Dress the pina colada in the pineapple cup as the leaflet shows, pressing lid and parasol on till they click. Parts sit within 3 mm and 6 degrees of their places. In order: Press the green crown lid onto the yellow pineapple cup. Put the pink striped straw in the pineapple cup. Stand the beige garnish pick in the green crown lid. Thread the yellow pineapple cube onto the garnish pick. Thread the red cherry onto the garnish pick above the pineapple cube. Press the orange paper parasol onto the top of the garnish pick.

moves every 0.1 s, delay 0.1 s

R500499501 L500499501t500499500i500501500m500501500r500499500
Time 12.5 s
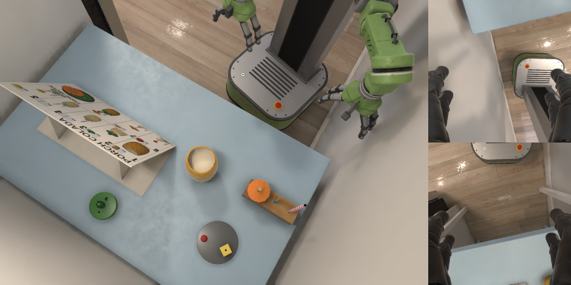C573 R521719406500600500570500429126t518426647i518574647m482574647r482426647e540684475 L597719337500600500429500571126t518574647i518426647m482426647r482574647e612683408

Lt500494500i500506500m500506500r500494500
Lt500488500i500512500m500512500r500488500
Lt500489500i500512500m500512500r500488500
Lt500491500i500511500m500511500r500489500
Lt500494500i500511500m500511500r500489500
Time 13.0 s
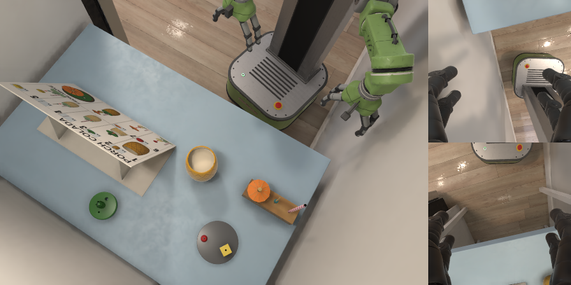C573 R521719406500600500570500429126t518426647i518574647m482574647r482426647e540684475 L597719337500600500429500571107t518562647i518439647m482439647r482561647e612683407

Lt500495500i500511500m500511500r500489500
Lt500495500i500511500m500511500r500489500
Lt500493500i500511500m500511500r500489500
L501498502t500492500i500511500m500511500r500489500
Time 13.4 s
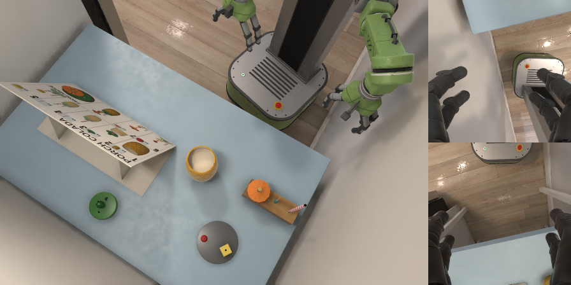C573 R521719406500600500570500429126t518426647i518574647m482574647r482426647e540684475 L597719337500600500429500571087t518555647i518451647m482451647r482549647e612683407

Lt500491500i500512500m500512500r500488500
Lt500491500i500512500m500512500r500488500
L500499502t500491500i500512500m500512500r500488500
Lt500492500i500505500m500505500r500495500
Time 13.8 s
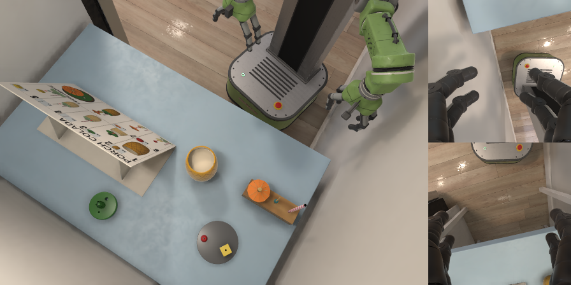C573 R521719406500600500570500429126t518426647i518574647m482574647r482426647e540684475 L597719337500600500429500571063t518544647i518465647m482465647r482535647e612683408

Lt500490500i500505500m500505500r500495500
Lt500488500
R500496501e500497500 L500496501t500493499i500514497m500514497r500486497e500498499
R500490501e500490500 L500489501t500498500i500501500m500501500r500499500e500491499
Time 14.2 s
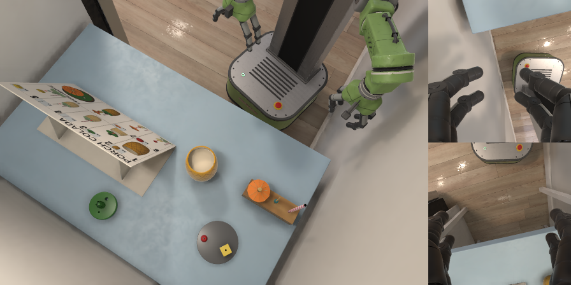C573 R521719406500600500570500429126t518426647i518574647m482574647r482426647e540684475 L597719337500600500429500571044t518531647i518471647m482471647r482529647e612683408

R501482502e500483500 L500481501t500498500i500499500m500499500r500501500e500483499
R501475502e500477500 L501475501e500478499
R500473501e500475500 L501473501e500477499
R500474501e500474499 L500473502e500477500
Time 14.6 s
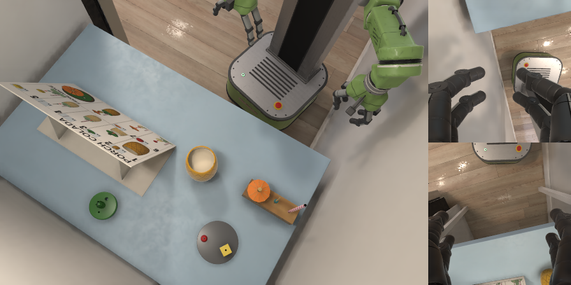C573 R521710406500600500570500429126t518426647i518574647m482574647r482426647e540677475 L597710337500600500429500571039t518528647i518473646m482473646r482527646e612677407

R500475501e500476500 L500475502e500477500
R500477501e500477500 L500477501e500477500
R500477501e500477500 L500476501e500478500
R500477501e500478500 L500476501e500478500
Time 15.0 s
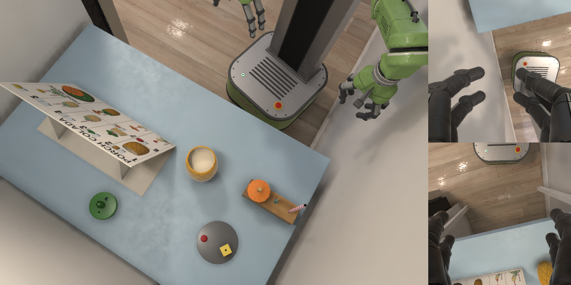C573 R521700406500600500570500429126t518426647i518574647m482574647r482426647e540667475 L597700337500600500429500571039t518528647i518473646m482473646r482527646e612667407

R501480502e500480501 L501479501e500478500
R501486502e500486501 L501486501e501483501
hold
R500498501 L500498502
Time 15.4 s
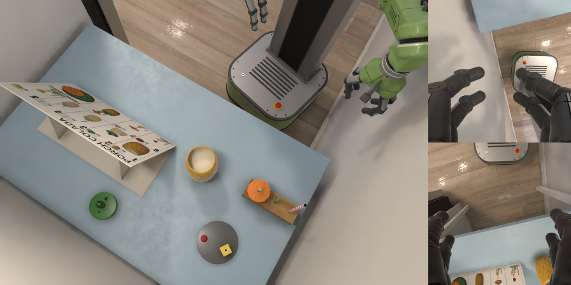C573 R521693406500600500570500429126t518426647i518574647m482574647r482426647e540659475 L597693337500600500429500571039t518528647i518473646m482473646r482527646e612658408

hold
hold
hold
hold
B504500499
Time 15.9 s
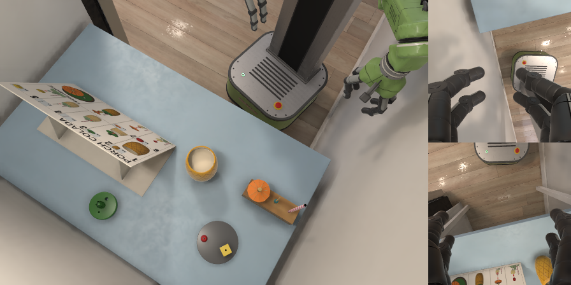C573 R521693406500600500570500429126t518426647i518574647m482574647r482426647e540658475 L597693337500600500429500571039t518528647i518473646m482473646r482527646e612657408

B510499497
B517499495
B525499493
B532498492
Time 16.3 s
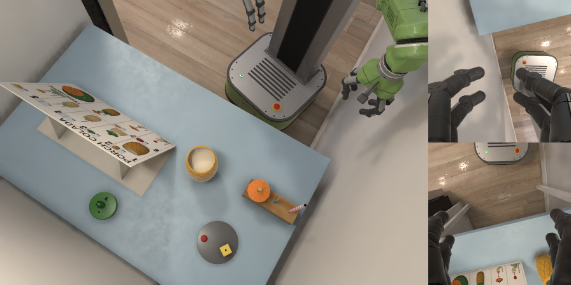C573 R519693405500600500570500429126t518426647i518574647m482574647r482426647e538658473 L594692335500600500430500571039t518528647i518473646m482473646r482527646e608657405

B538497490
B543497488
B548497487
B552496486
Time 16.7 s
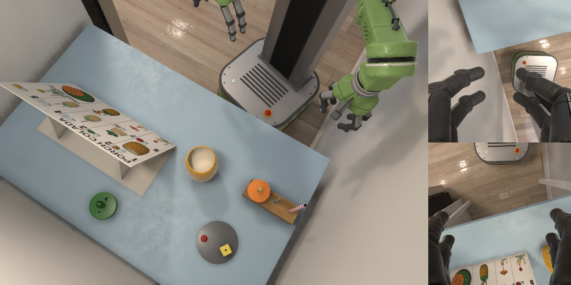C573 R504693396500600500568500427126t518426647i518574647m482574647r482426647e526658464 L578693325500600500432500573039t518528647i518473646m482473646r482527646e595657395

B555496485
B558496484
B560496484
B560496484
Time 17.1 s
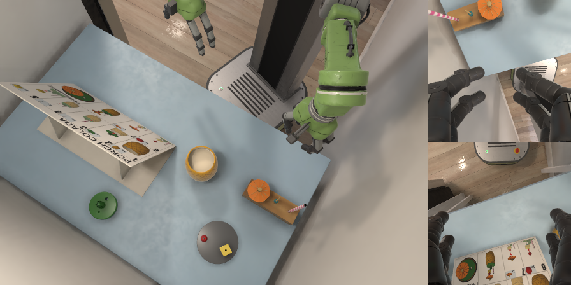C573 R484693385500600500565500424126t518426647i518574647m482574647r482426647e508658452 L554692311500600500435500576039t518528647i518473646m482473646r482527646e574657380

B560496483
B559496484
B557496485
B554496486
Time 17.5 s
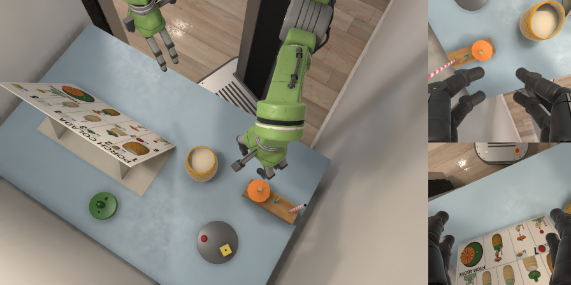C573 R460693374500600500561500421126t518426647i518574647m482574647r482426647e488658440 L527693296500600500439500579039t518528647i518473646m482473646r482527646e551657364

B549497486
B544497487
B539497489
B533498491
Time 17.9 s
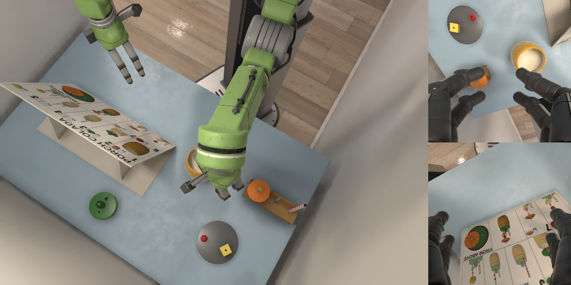C573 R440693365500600500558500418126t518426647i518574647m482574647r482426647e471658431 L503693285500600500442500582039t518528647i518473646m482473646r482527646e530657352

B526499493
B520499495
B513499497
hold
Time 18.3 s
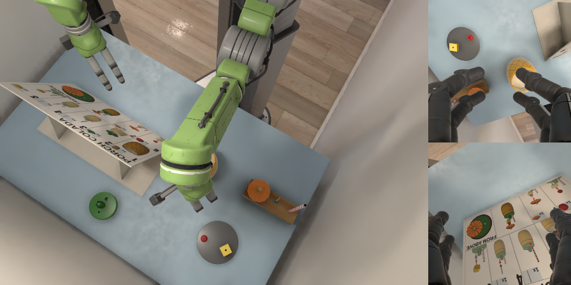C573 R429693361500600500556500417126t518426647i518574647m482574647r482426647e462658426 L491693279500600500444500583039t518528647i518473646m482473646r482527646e519657346

hold
hold
hold
hold
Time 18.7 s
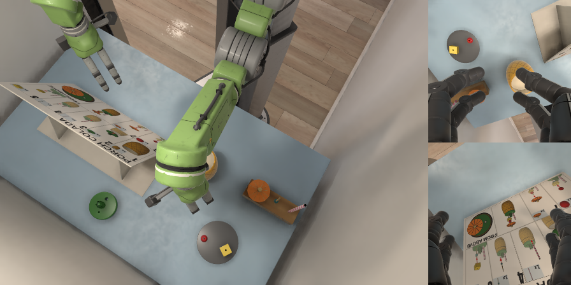C573 R428693361500600500556500417126t518426647i518574647m482574647r482426647e460658425 L490692279500600500444500583039t518528647i518473646m482473646r482527646e518657346

hold
L494503498500507500500t500502500i500497500m500497500r500503500
L491505496500515499500t500508500i500491500m500491500r500509500
L490506496500519499500i500492500m500492500r500508500
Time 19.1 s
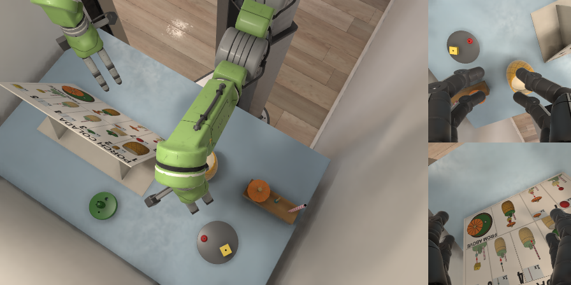C573 R428693361500600500556500417126t518426647i518574647m482574647r482426647e460658425 L489693278500600500447500585040t518528647i518472646m482472646r482528647e517658345

L490506496500519500500
L490506495500519500500
L489505495500519500500
L488506495500519500500
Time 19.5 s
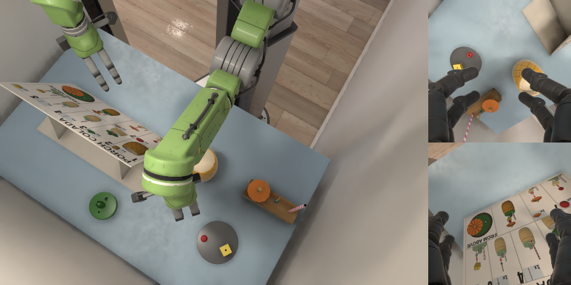C573 R428693361500600500556500417126t518426647i518574647m482574647r482426647e460658425 L484696276501600500473500596055t518536647i518465646m482465646r482535646e515661341

L487506495500519499500e494502493
L486507495500519499500e494500494
L486506496499519500500e494500494
L486507496499519500500e494501495
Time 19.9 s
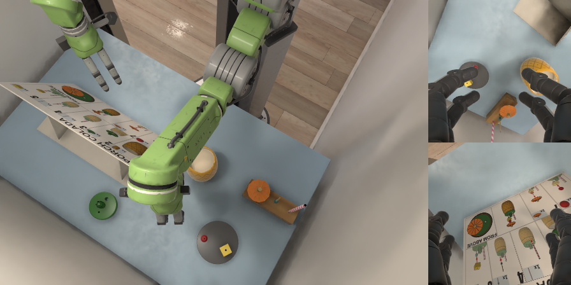C573 R428693361500600500556500417126t518426647i518574647m482574647r482426647e460658425 L479699273503600500501499600055t518536647i518464646m482464646r482536646e512661337

L485507496499519500500e493500494
L483508496500519500500e492499494
L482509496500519500500e492499494
L482509495499519500500e491501493
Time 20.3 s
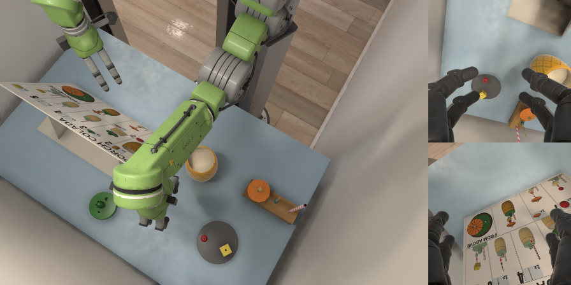C573 R428693361500600500556500417126t518426647i518574647m482574647r482426647e460658425 L472703271503600500528499596055t518536647i518464646m482464646r482536646e508661335

L481508496499518501500e491504493
Re500499499 L480509497499518501500e490507492
L479510497499519500500
L477511497500519500500
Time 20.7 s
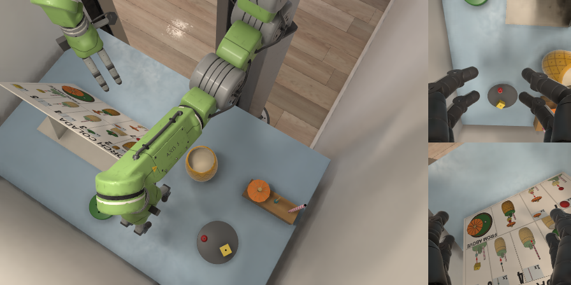C573 R428693361500600500556500417126t518426647i518574647m482574647r482426647e460658425 L463707269503600498553500585055t518536647i518464646m482464646r482536646e504662331

L476511498500519501500
L474512499499519501500
L472513499499519501500
L470514500500519501500
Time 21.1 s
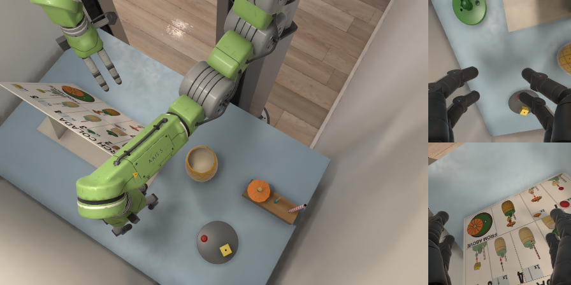C573 R428693361500600500556500417126t518426647i518574647m482574647r482426647e460658425 L453712267503600498575500566055t518536647i518464646m482464646r482536646e499665328

L469515501500519501500
L466517503499519500500
L464519504499519500500
L461522506499519501500
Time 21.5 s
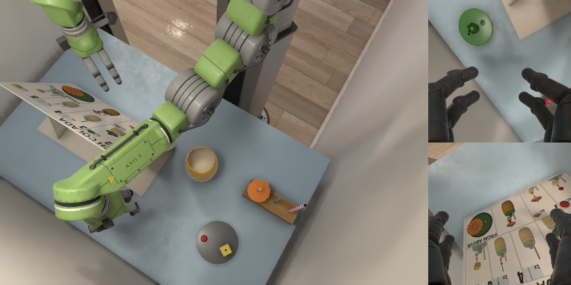C573 R428693361500600500556500417126t518426647i518574647m482574647r482426647e460658425 L440719267502600497590499543055t518536647i518464646m482464646r482536646e491666324

L459524508499518501500
L461526510498517501500
L466526510498515501500
L478526508498509501500
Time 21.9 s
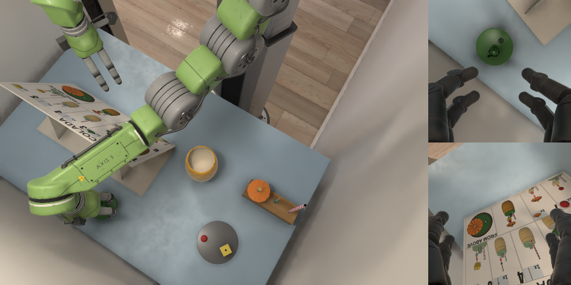C573 R428693361500600500556500417126t518426647i518574647m482574647r482426647e460658425 L423730269502600496598499517055t518536647i518464646m482464646r482536646e481665322

L490522504499504501500
L498513502
hold
hold
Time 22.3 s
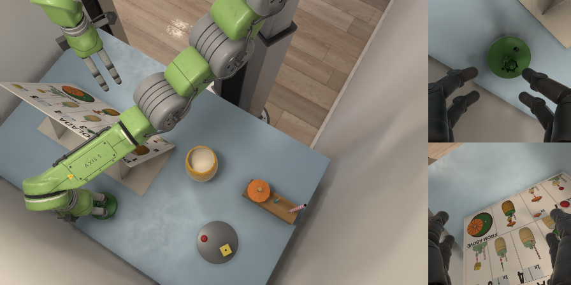C573 R428693361500600500556500417126t518426647i518574647m482574647r482426647e460658425 L416739271502600495600499508055t518536647i518464646m482464646r482536646e476665321

hold
L509505501t500497500i500503500m500503500r500497500
L516511500t500491500i500508500m500508500r500492500
L515519501t500498500i500503500m500503500r500497500
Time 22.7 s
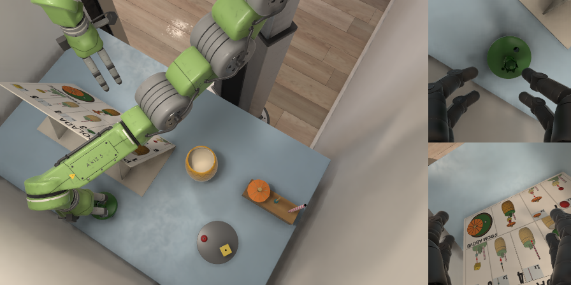C573 R428693361500600500556500417126t518426647i518574647m482574647r482426647e460658425 L417739271501600495600500508055t518535647i518465646m482465646r482535646e477666322

L507523500t500493498i500510498m500510498r500490498
L503525501t500496500i500503500m500503500r500497500
L501520501t500495500i500504500m500504500r500496500
L500511501t500499500
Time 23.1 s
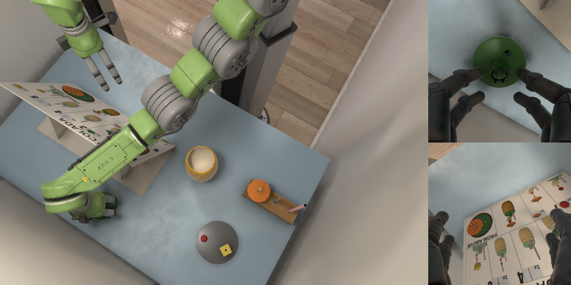C573 R428693361500600500556500417126t518426647i518574647m482574647r482426647e460658425 L421749271501600495600500509038t518528646i518473646m482473646r482527646e479669322

L500503501t500494498i500511498m500511498r500489498
Lt500499500i500501500m500501500r500499500
Lt500494499i500507498m500507498r500493498
Lt500491498i500511497m500511497r500489497
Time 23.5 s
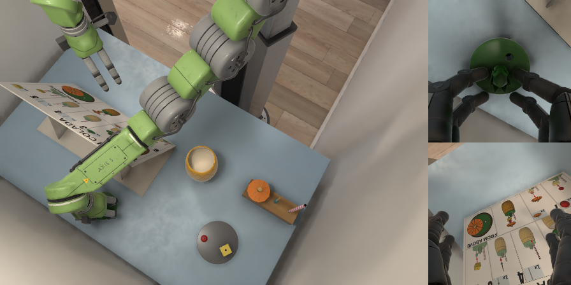C573 R428693361500600500556500417126t518426647i518574647m482574647r482426647e460658425 L421752271501600495600500509028t518523645i518479645m482479645r482521645e478669321

Lt500486496i500517494m500517494r500483494
Lt500489496i500515495m500515495r500485495
Lt500489497i500514496m500510497r500490497
Lt500489497i500515495
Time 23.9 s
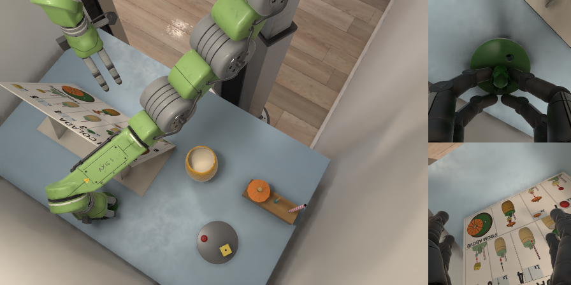C573 R428693361500600500556500417126t518426647i518574647m482574647r482426647e460658425 L421752271501600495600500509017t518517644i518484644m482492641r482508641e478669321

L501496501m500505499r500495499
L501487501t500488496i500516494m500506498r500494498
L501477501t500487496i500517494
L500473501
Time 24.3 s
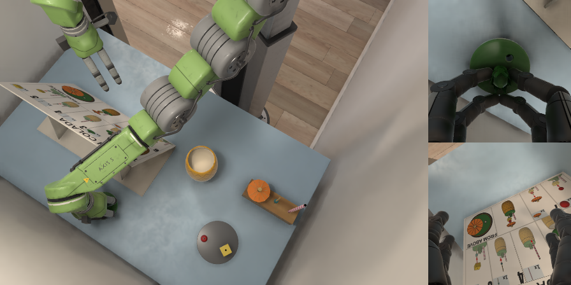C573 R428693361500600500556500417126t518426647i518574647m482574647r482426647e460658425 L421750271501600495600500508016t518516645i518484644m482494641r482506641e479669322

L501476501
L500485501500500500500
hold
hold
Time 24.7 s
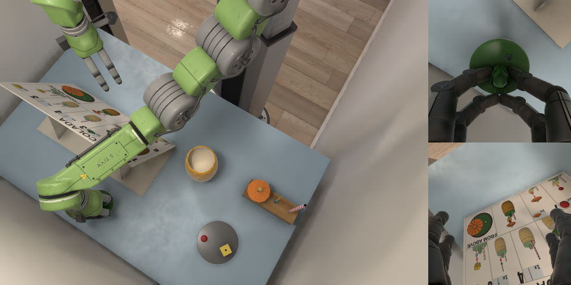C573 R428693361500600500556500417126t518426647i518574647m482574647r482426647e460658425 L421741271500600495600500508016t518516646i518484645m482494641r482506641e480668323

hold
R493503507500502500500t500503500i500498500m500498500r500502500 L495489501500505500500
R483508515500503500500t500508500i500492500m500492500r500508500 L490479501500511500500
R473513522500505500500t500512500i500488500m500488500r500512500 L485471502500515500500
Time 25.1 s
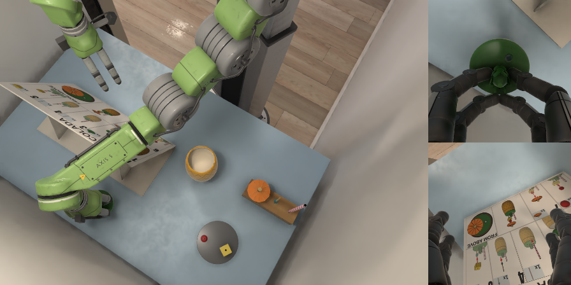C573 R427694362500600500555500416126t518427647i518573647m482573647r482427647e460658426 L420740271500600495600500506016t518516646i518484645m482494641r482506641e480668323

R467515526500507500500t500510500i500489500m500489500r500511500 L484469503500517500500
R464516528500507500500t500508500i500489500m500489500r500511500 L483466504500518500500
R462517529500507501500t500506500i500489500m500489500r500511500 L484466505500518500500
R462517528500508501500t500505500i500489500m500489500r500511500e493507504 L485467506500518500500
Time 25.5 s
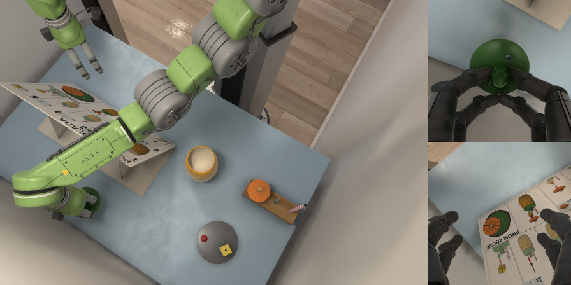C573 R413700372501600500547500412104t518440647i518559647m482559647r482441647e458663428 L413727272499600495598500482016t518516646i518484645m482494641r482506641e476663322

R463516528500508501500t500505500i500489500m500489500r500511500e496500502 L486467506500518500500e489489498
R465515527500507501500t500507500i500489500m500489500r500511500 L488468508501518500500
R468515525500506501500t500508500i500489500m500489500r500511500 L489469509501518500500
R474511520500505501500t500509500i500489500m500489500r500511500 L488468509500518500500
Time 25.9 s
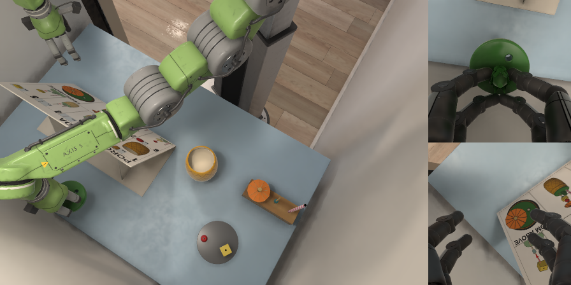C573 R398707383501600500537499407083t518447647i518546647m482546647r482454647e455665430 L407714274497600495590500457016t518516646i518484645m482494641r482506641e472658322

R482508514500504501500t500509500i500488500m500488500r500512500 L489470509500518499500
R491504508t500509500i500488500m500488500r500512500 L490470510500518500500
Rt500508500i500494500m500494500r500506500 L491471511500518500500
Rt500511500i500495500m500495500r500505500 L491472511500518500500
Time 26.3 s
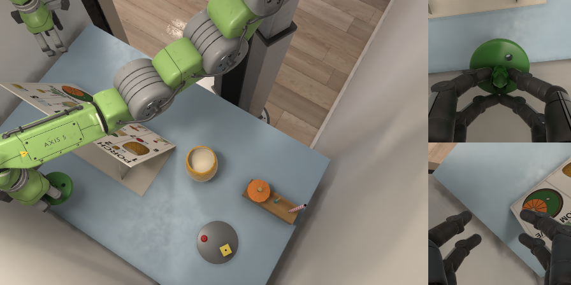C573 R389711389501600499532499405058t518458647i518533647m482533647r482467647e452667430 L402701278496600496575500434016t518516646i518484645m482494641r482506641e468652322

Rt500505499i500498499m500498499r500502499 L491473511501518500500
Rt500509498i500484496m500484496r500516496 L491474511501518500500
R501499500t500503500i500499500m500499500r500501500 L492475511500518500500
Rt500505500i500495499m500495499r500505499 L492476511500518500500
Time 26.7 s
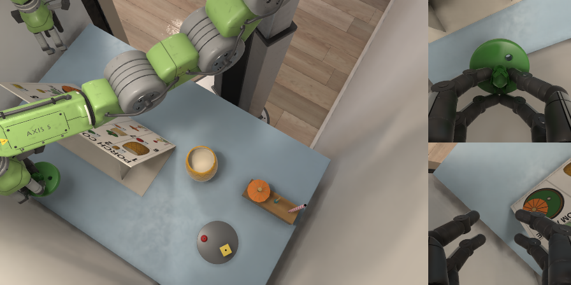C573 R389711389500600500532499405042t518468646i518526646m482526646r482474646e452667430 L398690282495600497555500417016t518516646i518484645m482494641r482506641e465646323

Rt500501501i500507502m500507502r500493502 L493477511500517500500
Ri500505501m500505501r500495501 L494479510500516500500
L495483509500513500500
Ri500502500m500502500r500498500 L498489505500507500500
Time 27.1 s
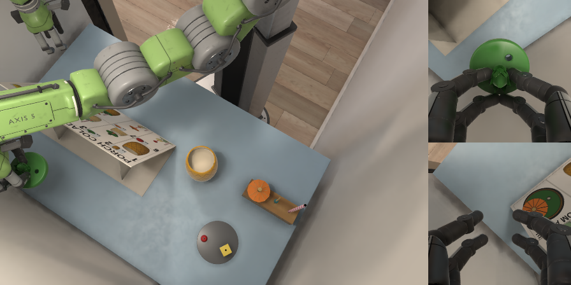C573 R389711389500600500532500405038t518472647i518526647m482526647r482474647e452667430 L394681286495600498533500405016t518516646i518484645m482494641r482506641e462641324

hold
hold
hold
hold
hold
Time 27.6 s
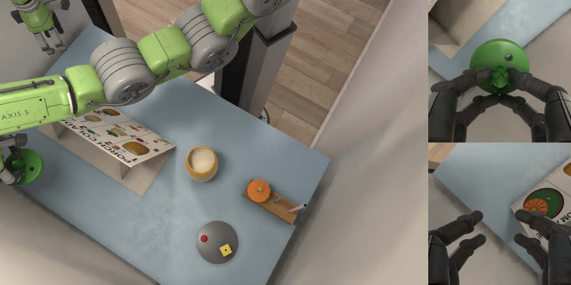C573 R389711389500600500532500405040t518471647i518528647m482528647r482472647e452667430 L393678287495600499527500404016t518516646i518484645m482494641r482506641e461639324

R502499501 L502499501
hold
R502499501
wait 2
B499501501
B494505507
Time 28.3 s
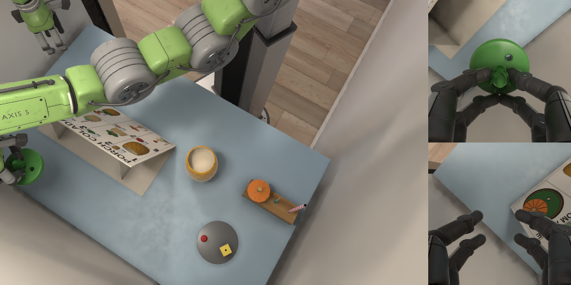C573 R389711389500600500532499405040t518471647i518528647m482528647r482472647e452667430 L393678288495600499527500404016t518516646i518484645m482494641r482506641e461639324

B483512520
B471520534
L510497499 B461527546
Lt500490496i500515495m500503499r500497499 B454533554
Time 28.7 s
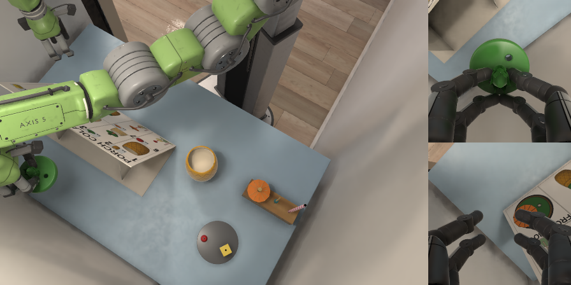C573 R396712383501600499537499407040t518471647i518528647m482528647r482472647e460667427 L405679282496600498532499405016t518516646i518484645m482494641r482506641e474639322

Lt500494498i500509498m500498502r500502502 B450535558
Lt500495498i500507498m500496502r500504502 B450534557
B454531553
B462526544
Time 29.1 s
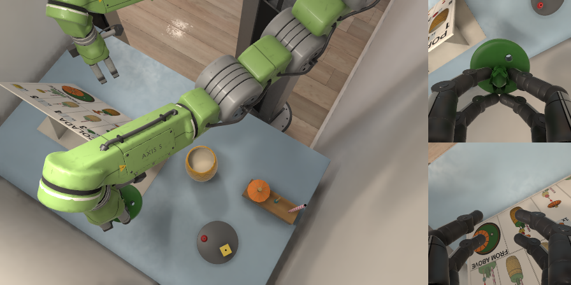C573 R430710364500600500552500415040t518471647i518528647m482528647r482472647e482667419 L456678266495600498547500412017t518516646i518483646m482492643r482508643e514639317

B472519533
B484512520
hold
hold
